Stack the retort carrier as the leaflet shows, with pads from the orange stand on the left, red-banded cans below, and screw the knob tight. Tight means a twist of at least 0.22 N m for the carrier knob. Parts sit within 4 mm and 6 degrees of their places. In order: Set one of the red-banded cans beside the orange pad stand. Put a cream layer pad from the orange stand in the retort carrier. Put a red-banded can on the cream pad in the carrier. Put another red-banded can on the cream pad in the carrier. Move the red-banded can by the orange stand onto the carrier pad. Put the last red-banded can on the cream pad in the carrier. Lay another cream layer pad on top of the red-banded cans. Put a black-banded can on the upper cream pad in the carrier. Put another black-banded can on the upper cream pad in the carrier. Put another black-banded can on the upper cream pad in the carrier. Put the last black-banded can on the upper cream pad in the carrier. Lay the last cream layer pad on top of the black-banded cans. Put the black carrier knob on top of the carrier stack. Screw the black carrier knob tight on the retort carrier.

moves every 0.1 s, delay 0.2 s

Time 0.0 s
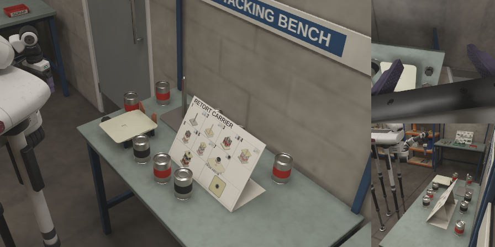C537 R352727619500600500414500551110e279711585

hold
R500497500
R500490500e500490500
R500482500e500482500
R500477500e500478500
R500477500e500479500
R500480500e500480500
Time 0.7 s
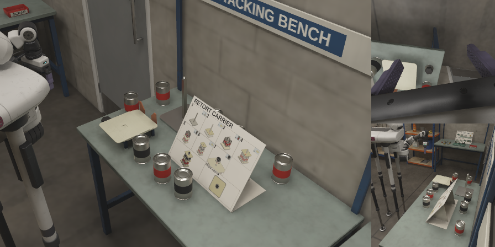C537 R352721619500600500414500551110e279707585

R500487500e499484499
hold
hold
hold
R500499500
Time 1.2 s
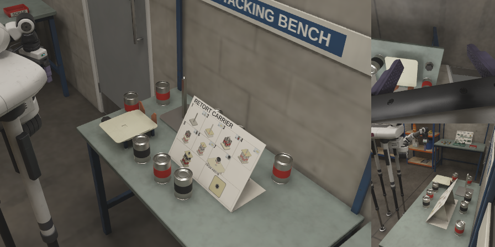C537 R352714619500600500414500551110e279698585

hold
hold
B500497502
B501492506
B502488509
B502484512
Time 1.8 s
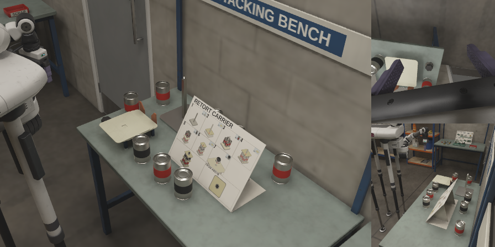C537 R351714619500600500414500551110e279698585

B502479515
B503475518
B504472521
B504469524
B505466526
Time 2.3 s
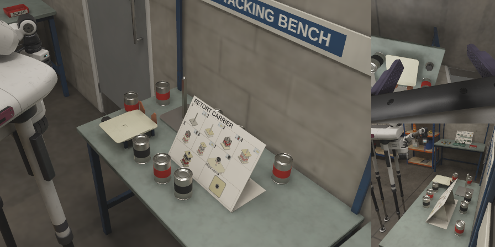C537 R355714616500600500411500546110e284698579

B505463527
B505461529
B506459531
B506458532
B506457532
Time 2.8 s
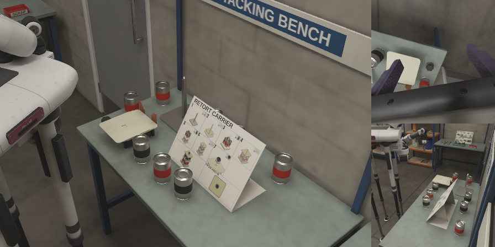C537 R359714612500600500407500538110e293698567

B506456532
B506456533
B506457533
B506458532
B506458531
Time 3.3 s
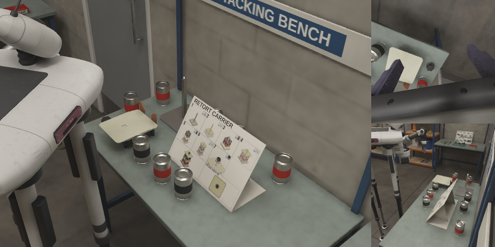C537 R367714606500600500403500525110e306698554

B506460530
B505462528
B505465526
B504468524
B504471522
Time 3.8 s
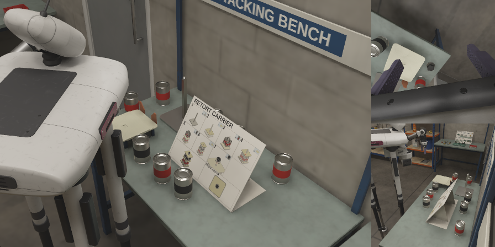C537 R374714602500600500401500515110e320698543

B503474519
B503478517
B502482514
B502486510
B501491507
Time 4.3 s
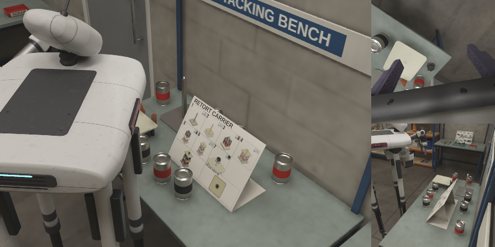C537 R379714600500600500400500507110e330698536

B501495504
hold
hold
hold
hold
R509505510e503486502
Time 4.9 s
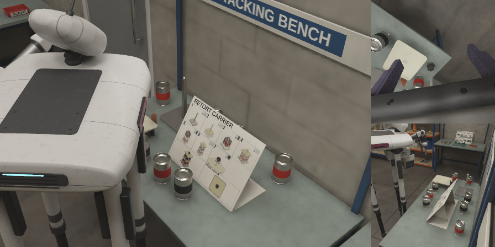C537 R381714599500600500400500505110e333698535

R519512522500500500486e508468505
R527517531e510466517
R531519536501501499500e509480534
R533520539502501499500e508492544
R534520540502501499500e509497547
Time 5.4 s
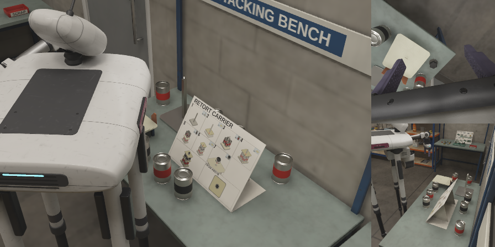C537 R389720609499600499400499505096e336688538

R534520540503501499500e511499547
R533520540503501499500e513500545
R533521540503501499500
R534521541503501499500
R534521541503501498500
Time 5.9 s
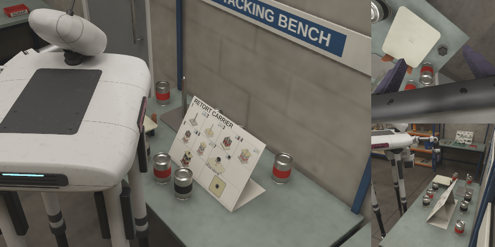C537 R407731630501600502400501507096e341685563

R534521541504501498500
R534521541504501499500
R534520540504501500500
R535520540505501500500
R535519541506501499500
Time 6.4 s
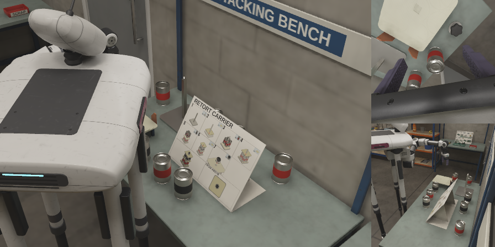C537 R425742652502600507400502508096e353689586

R535518542506501499500
R534518542505502500500
R534519542506502500500
R534520542506501499500
R534520541506501500500
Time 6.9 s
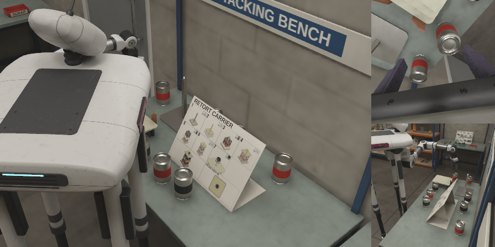C537 R443752674503599516401501511096e369694605

R534521541506501500500
R534522541506501500500
R533524540506501500500
R531525538505501500500
R527524535505500499500
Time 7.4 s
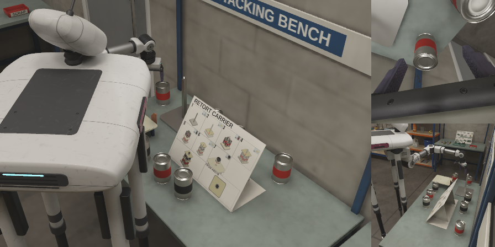C537 R460763696503597525401500513096e390702618

R519522526
R510518516
R505511507
hold
R501500500
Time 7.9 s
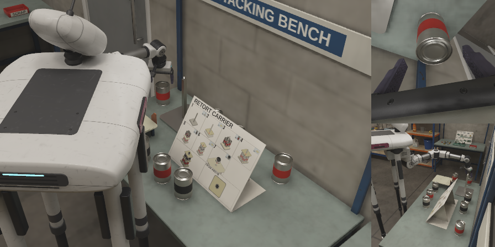C537 R470773709504595530401500513096e408711624

hold
R500502501
R499510503
R499520506
R500527508
R501527508
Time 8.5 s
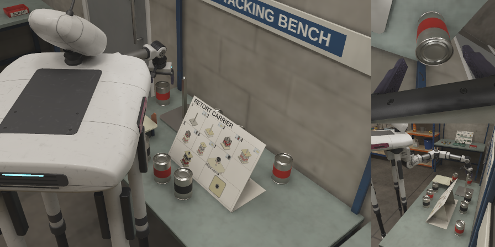C537 R471776710504595530401500513096e409713624

R501523507
R500517505
R500509503
hold
R500500500
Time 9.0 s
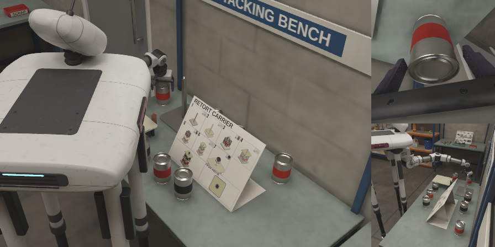C537 R471789714504595530401500513096e414720624

R500500499500501500460
R500500500500501500460
R500500500500500500460
hold
R500500500500500500460
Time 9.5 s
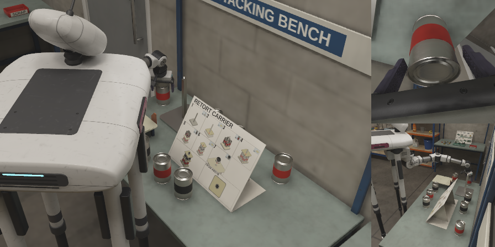C537 R471789714504595530401500514096e414720624

R500500500500500500460
R500500500500500500490
R500500500500500500490
R500500500500500500490
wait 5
R500487500
R499474499
R500461495500499500500
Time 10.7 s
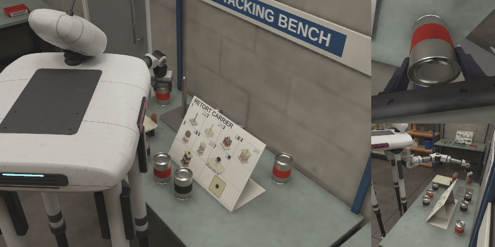C537 R471789714504595530401500514072e415720624

R500457489500498500500
R500458479501497500500
R500463468500496499500
R501468459500496499500
R503473454500496500500
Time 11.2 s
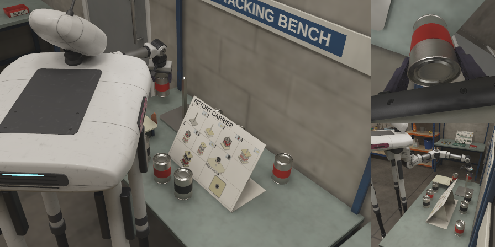C537 R471771709503595531401500511072e408710624

R505479450499496500500
R508484448499495500500
R511488448500495500500
R515491448500496500500
R518495450499496500500
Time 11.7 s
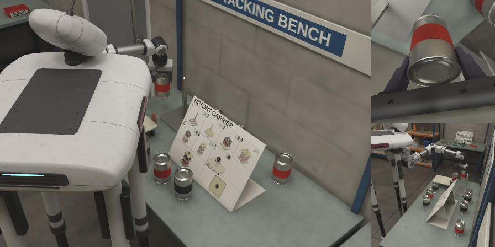C537 R472759687501595531400500504072e395698619

R521499451499496500500
R521503450500496500500
R519506449500496500500
R512510449500497500500e507501502
R505514449500497500500e503503502
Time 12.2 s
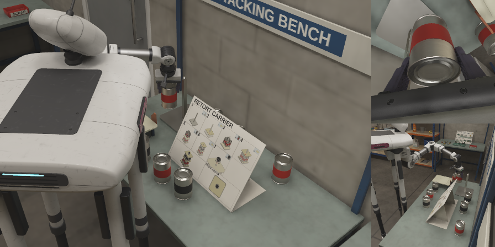C537 R481757660499595531400500495072e396691617

R495520452499497500500
R487524455499498500500
R483531462500498500500
R483535470500498500500
R486535480
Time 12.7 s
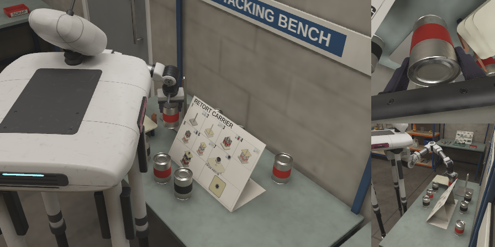C537 R483767631497595531401500489072e396692618

R488531488
R491525493
R494518495
R497509497
R499502499
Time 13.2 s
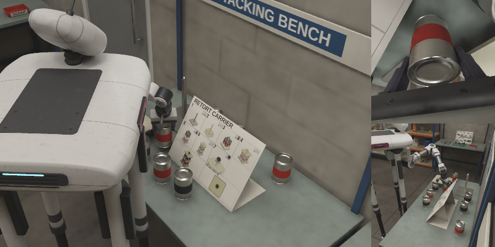C537 R476784622496595531401500487072e393700619

hold
hold
R499501499
R499503498
R499504498
R500504499500500500523
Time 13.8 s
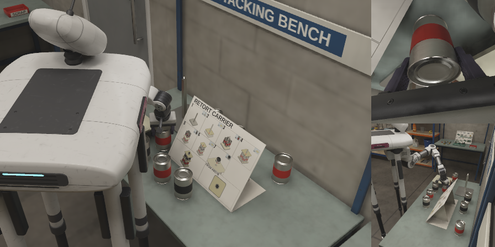C537 R475788621496595530401500487072e393701619

hold
hold
hold
hold
R500500500
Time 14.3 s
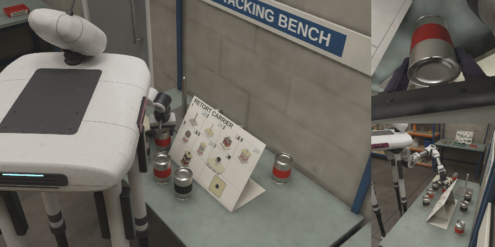C537 R474789620496595530401500487078e394702619

hold
hold
R501487496
R501473491499499500500
R499464489494498500500
R497462489487496500500e484489492
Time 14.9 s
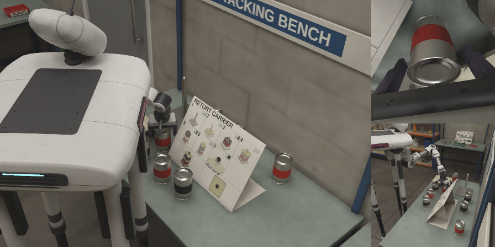C537 R475788620496595530401500487095e393701619

R494465488479493497500
R491470487474490495500
R490473487472487493500
R491475487472485491500
R489477489473483490500
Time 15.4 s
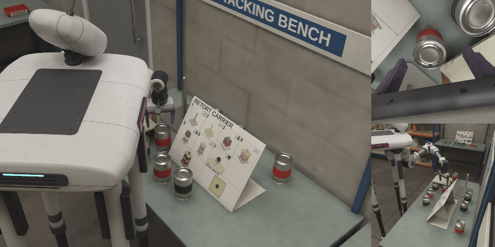C537 R472769613498600503403499477095e384698614

R487479490474482489500
R485482491475481490500
R483483492475481490500
R481485493475481491500
R481486495477482492500
